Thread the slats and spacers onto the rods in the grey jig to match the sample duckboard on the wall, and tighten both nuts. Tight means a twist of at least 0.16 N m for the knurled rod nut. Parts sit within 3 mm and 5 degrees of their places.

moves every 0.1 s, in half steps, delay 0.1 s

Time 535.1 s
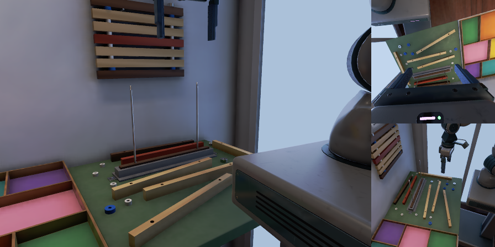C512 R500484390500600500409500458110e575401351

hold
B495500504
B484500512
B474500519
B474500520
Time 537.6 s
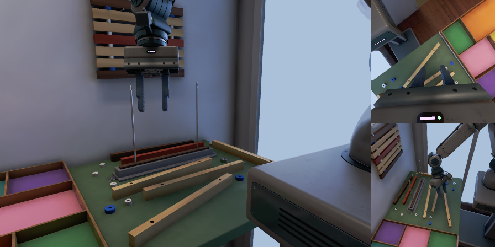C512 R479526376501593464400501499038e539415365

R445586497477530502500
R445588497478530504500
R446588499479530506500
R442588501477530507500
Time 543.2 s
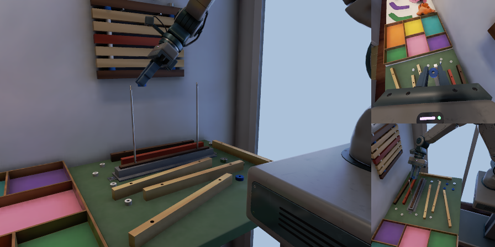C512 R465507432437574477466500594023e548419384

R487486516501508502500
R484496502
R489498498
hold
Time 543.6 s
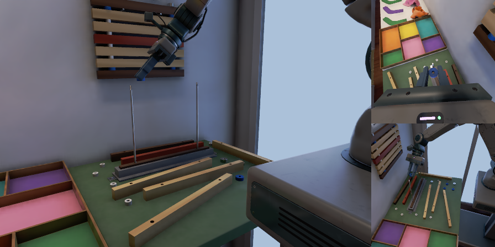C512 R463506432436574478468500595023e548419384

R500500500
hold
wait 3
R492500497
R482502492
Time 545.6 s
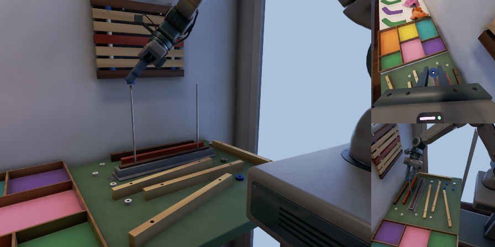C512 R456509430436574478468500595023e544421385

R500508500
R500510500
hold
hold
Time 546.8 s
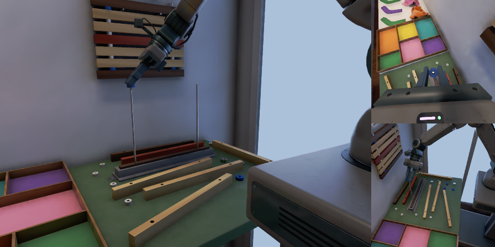C512 R456513430436574478467500595023e543423387

R497588499
R499598498
R501600497
R502600499
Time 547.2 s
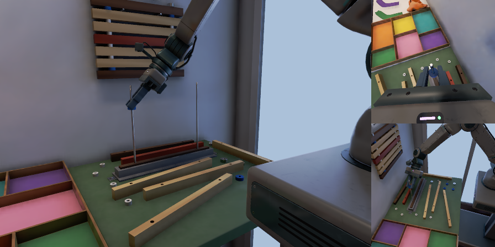C512 R456532430436574478467500595023e539432395

R502600499
R503600501
R503596501
R503584501e484554530
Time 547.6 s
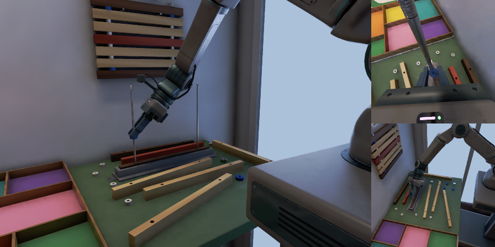C512 R456557430437574478467500594023e535445405

R502570499500502500500e485548523
R502550499e492536518
R500532500e495522510
Re498512507
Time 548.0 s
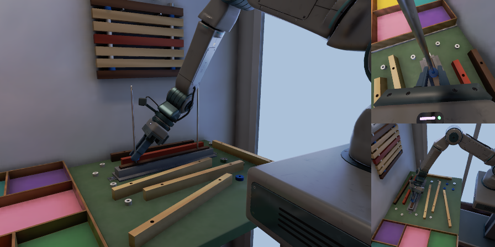C512 R456569430436574479468500595023e533453409

R501504497
hold
hold
R502500499499500498515
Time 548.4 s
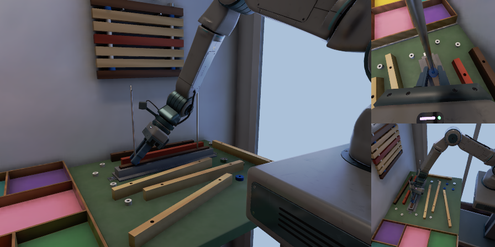C512 R456569430436574479468500595023e533453409

hold
hold
hold
hold
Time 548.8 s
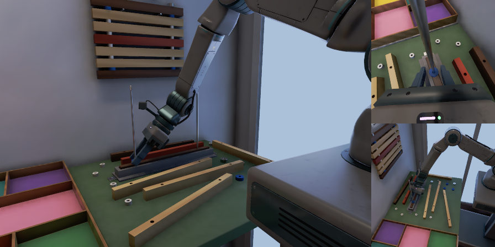C512 R456569430437574479468500595038e533453409

R512490504
R529480508
R553474510
R573472506500498500500
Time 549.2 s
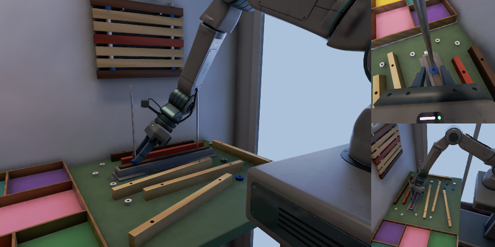C512 R461567431437574479468500595038e537449409

R589482498500496500500
R596496487
R597504480500496500500
R600506476
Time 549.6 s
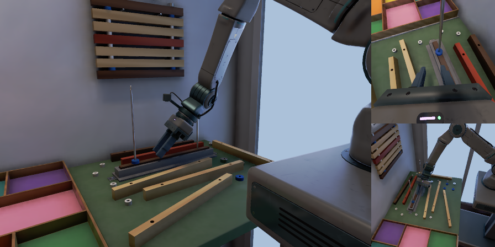C512 R480564429437574478467500594038e549442411

R603504477500496500500
R603502477498496501500
R601502478497496499500
R600504476499496498500
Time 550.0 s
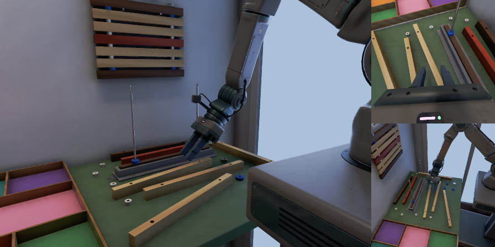C512 R502564424437574476464500593038e561438412

R598504475500496500500
R598504475500494500500
R592504477
R578504480
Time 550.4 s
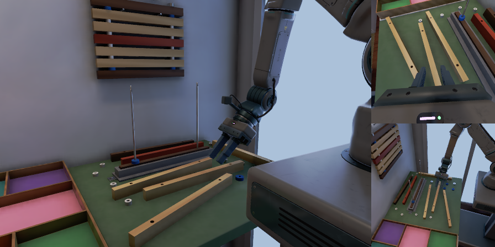C512 R526565418438574474461499592038e572436413

R559502486497498499500
R538502492
R520502497500498500500
hold
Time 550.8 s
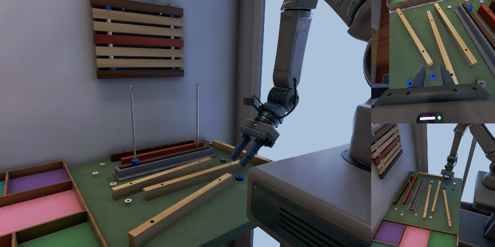C512 R535566416439574473460500592038e577436413

hold
hold
hold
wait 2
R498514501
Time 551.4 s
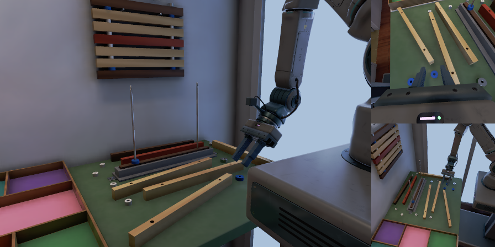C512 R535566416439574473460500592038e577436413

R496528501
R498536501
R500534500
R500528500
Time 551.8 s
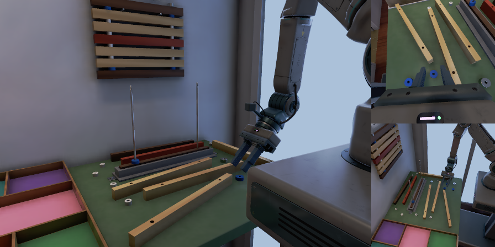C512 R535572416439574473460500592038e577442418

R500522500
R500518500
R499514498
R499508498
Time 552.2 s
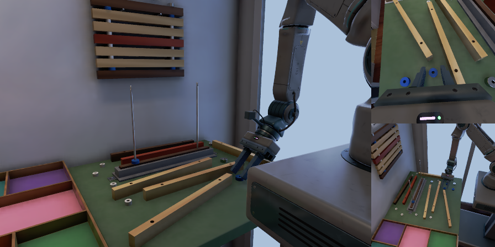C512 R535576416439574473460500592038e577445420

R500504500
hold
hold
hold
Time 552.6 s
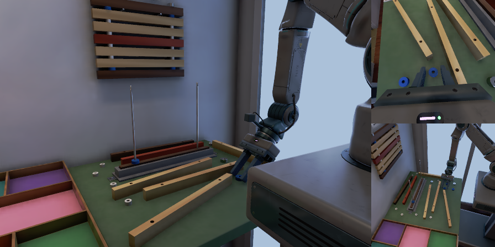C512 R535577416439574473460500592038e578446421

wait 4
R500500500500500500481
hold
hold
hold
R500490500
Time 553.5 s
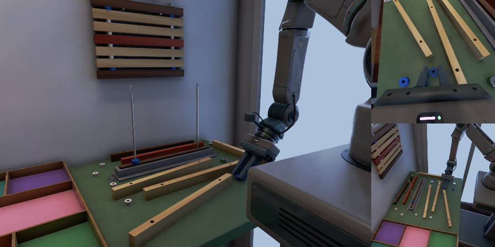C512 R535577416439574473460500592023e578446421

R500472500
R497448508
R491424521
R487414537500502500500
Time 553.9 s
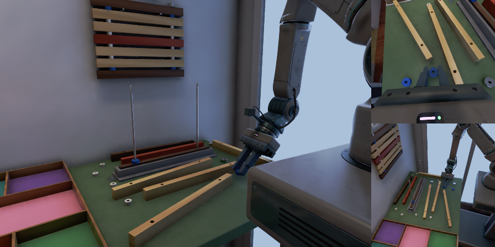C512 R534569417439574473460500592023e576437414

R482418552500504500500
R476424561
R473426564500502500500
R473424562500504500500
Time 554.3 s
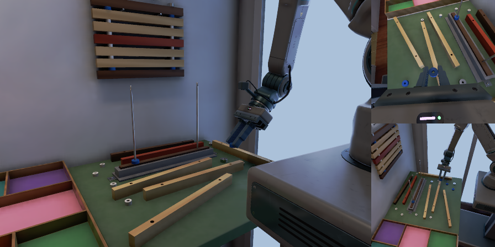C512 R529549431438575475462500592023e572427405

R475422563
R478422564500504500500
R478422564
R476422565501504502500
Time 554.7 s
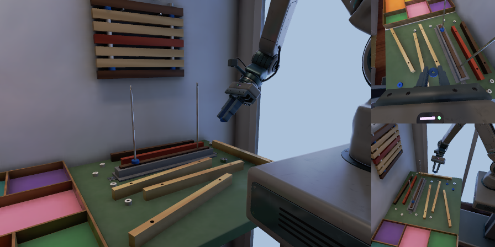C512 R524532445438575476464500593023e570423400

R474422566
R473422564500502500500
R473426562500504500500
R475432557
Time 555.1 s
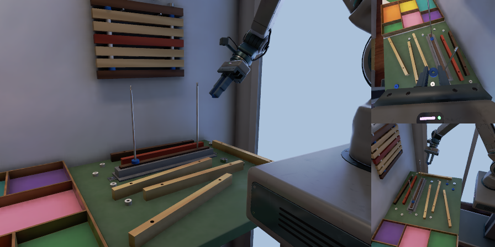C512 R518515459438575478467500594023e568423399

R478442547
R475460531501502502500
R474482510
R478494498
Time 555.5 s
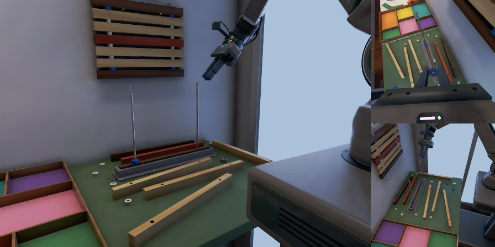C512 R514506466437575479468500595023e567424400

hold
hold
hold
hold
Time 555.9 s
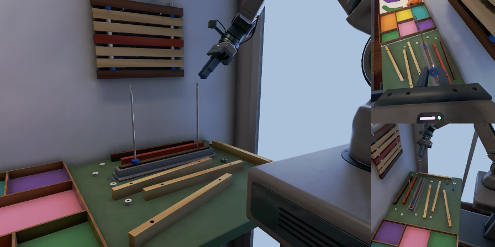C512 R512506465437574479468500595023e566424400

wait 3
R492502497
R483502494
R477502492
R477504492
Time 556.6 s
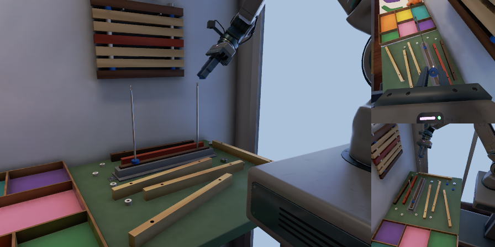C512 R509506464437574479468500595023e565424400

R483506494
R488506496
hold
hold
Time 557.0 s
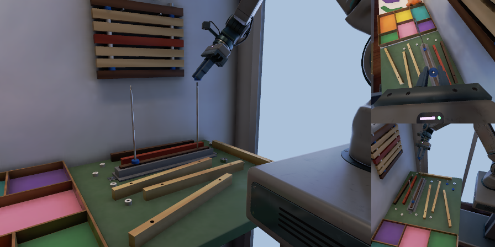C512 R506508463437574479468500595023e564424400

R500500500
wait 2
R500502500
R500504500
R500506500
R500508500
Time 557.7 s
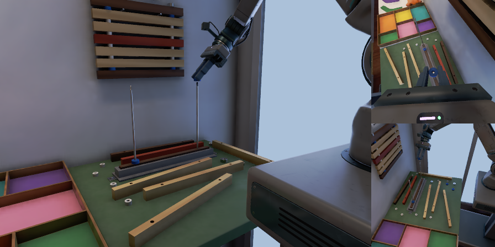C512 R506508463437574479468500595023e564424400

R500508500
R500508500
R500506500
hold
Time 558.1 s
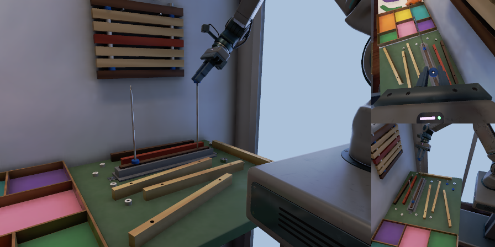C512 R506510463437574479468500595023e564425400

hold
hold
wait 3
R503520501
R503544501
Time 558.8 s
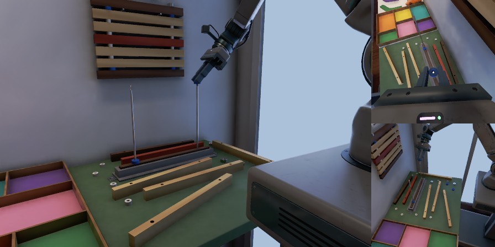C512 R506513463437574479468499595023e564426401

R503572501
R503592501
R503600501
R501602502e485548538
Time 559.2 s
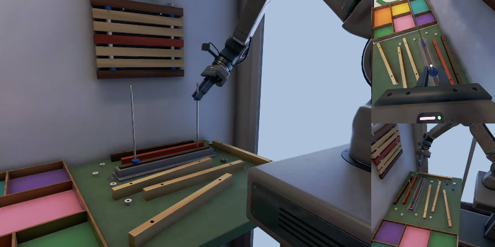C512 R506533464436574478468500595023e563433408

R501602502
R500602500
R502600499
R500594500
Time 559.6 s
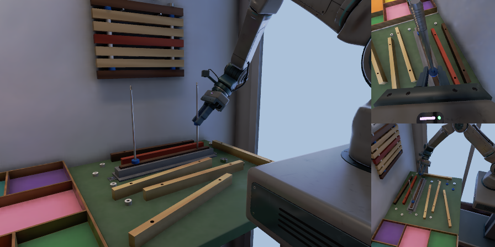C512 R506552464437574479468500595023e560445417

R498582501
R497568499
R499548498
R500530500
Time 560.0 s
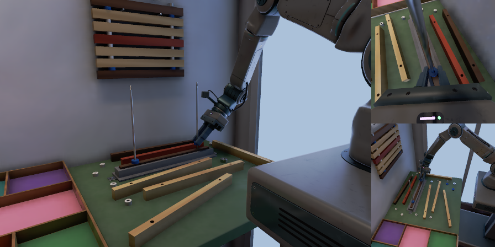C512 R506568464437574479468500595023e560455423

R500514500
hold
hold
R500500500500500500515
hold
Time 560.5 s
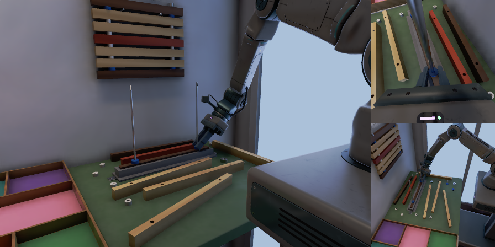C512 R506569464437574479468500595024e560456423

hold
hold
R510494503
R524484508
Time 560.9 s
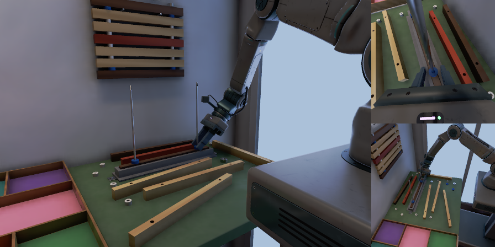C512 R507568464437574479468500595038e560456423

R540474504499500498500
R553470492499498498500
R547478473500494496500
R530492450503490492500
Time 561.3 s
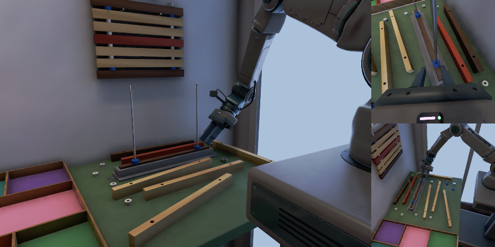C512 R517563462438575478466500594038e564450421

R499502430503488490500
R465502419503486490500
R443502419505486490500
R431504422505486490500
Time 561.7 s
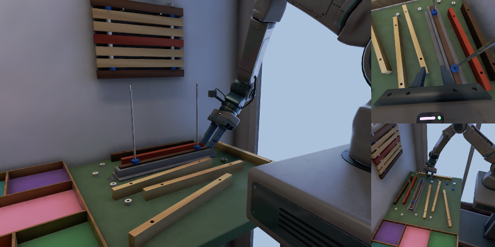C512 R511564446446580475457500590038e558442415

R426506424505486490500
R424506426505486490500
R425502428505488492500
R425500428505488492500
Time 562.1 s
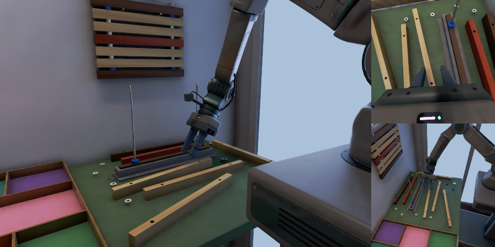C512 R493565427456585473448500585038e546439407

R427500427507486491500
R427502427507486491500
R433500432505488492500
R439500438503490492500
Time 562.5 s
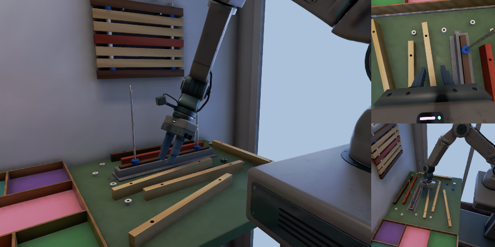C512 R477565412464589473439500580038e534438397

R453500450504492494500
R468502467503494497500
R483500485
R496500495
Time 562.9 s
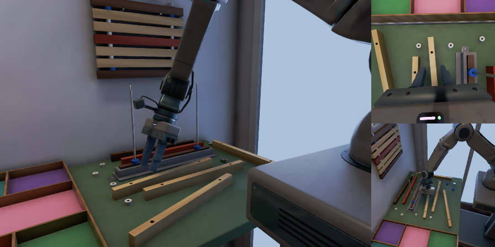C512 R471566406467591473437500577038e527438391

hold
hold
hold
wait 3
R500512500
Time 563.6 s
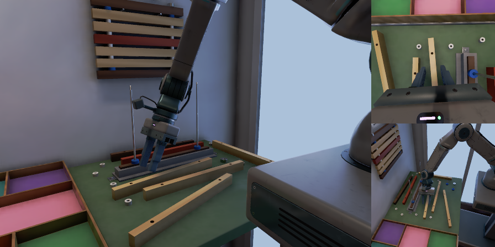C512 R471566406467590473437500577038e528438391

R501526497
R501534497
R502534499
R501528502
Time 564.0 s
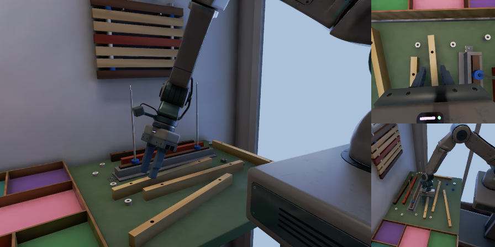C512 R471572406467591473437500577038e526442394

R500522500
R498516501502500499500
R498512501
R500508500
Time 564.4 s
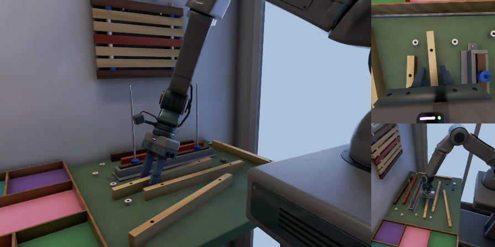C512 R471576406468591473437500577038e525445395

R501506502
hold
R500500500
hold
hold
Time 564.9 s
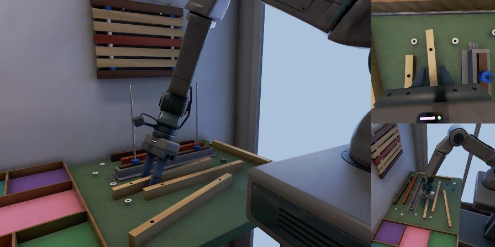C512 R471577406468591473437500577038e525446396

hold
hold
hold
R500500500500500500462
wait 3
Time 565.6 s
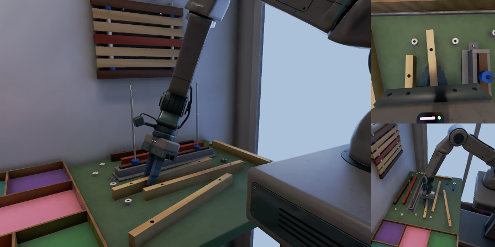C512 R471577406468591473437500577017e525446396

R500490500
R502472499
R501444504
R498420511
R495406521500502500500
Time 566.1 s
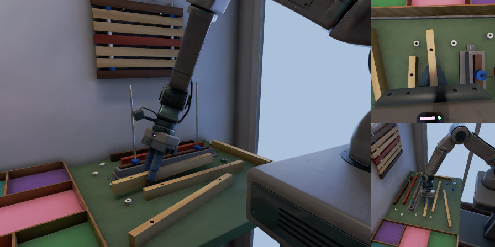C512 R471568406467591473437500578017e527438391

R495406532
R496408540500502500500
R494410545500504500500
R493408548500504500500
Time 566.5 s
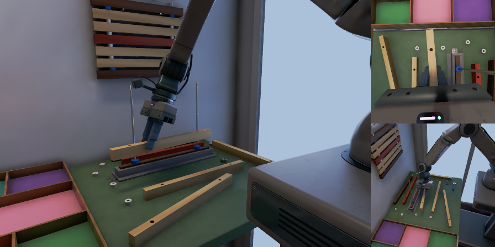C512 R470548414467591474438500579017e532429385

R495406547500504500500
R498408544500504500500
R499410541500504500500
R499412543500504500500
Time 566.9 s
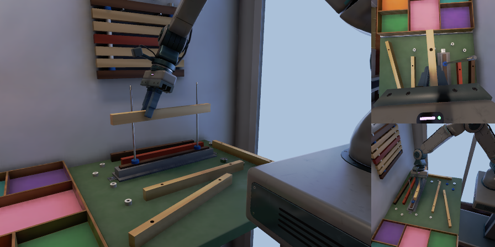C512 R469528424466591475441500581017e537424382

R498412544500504500500
R498418539
R496426534500502500500
R498446529500502500500
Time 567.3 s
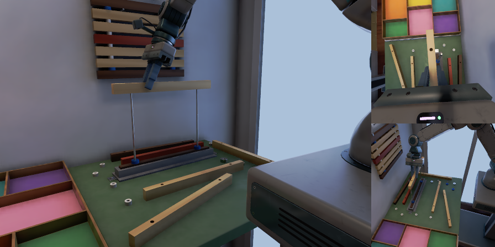C512 R469507433465591476443500582017e539422382

R498472522500502500500
R498496516500502500500
R499514509
R501518502
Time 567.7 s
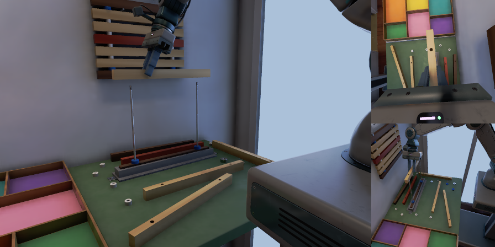C512 R468505437465591476444500583017e539424383

hold
hold
hold
R498502501
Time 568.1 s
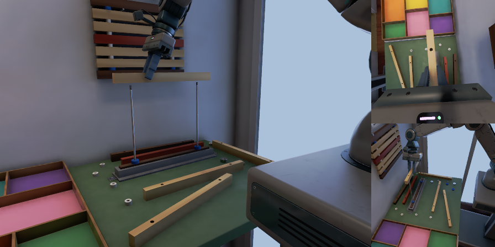C512 R468506437465591476444500583017e539424383

R496506501
R498508501
R500508500e492502497
R503508501
